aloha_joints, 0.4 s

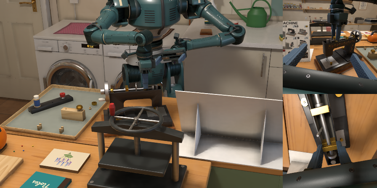R joints 79 36 -73 74 -102 98 -43, 560 -240 198, 0 0 -100, -98 20 0, 33. L joints 63 27 -103 125 -33 -62 -98, 413 -74 230, 76 -64 -6, -64 -74 -21, 110. Torso joints 500. Base. Camera 2088 -742 888, -87 27 -42, 31 95 -3
[1.101, 0.478, -1.796, 2.182, -0.582, -1.078, -1.704, 1.00, 1.375, 0.637, -1.270, 1.298, -1.773, 1.703, -0.746, 0.30, 0.500, 0.000, 0.000, 0.000]

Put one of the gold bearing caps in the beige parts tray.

[1.101, 0.478, -1.796, 2.182, -0.582, -1.078, -1.704, 1.00, 1.392, 0.638, -1.264, 1.303, -1.764, 1.722, -0.742, 0.00, 0.500, 0.000, 0.000, 0.000]
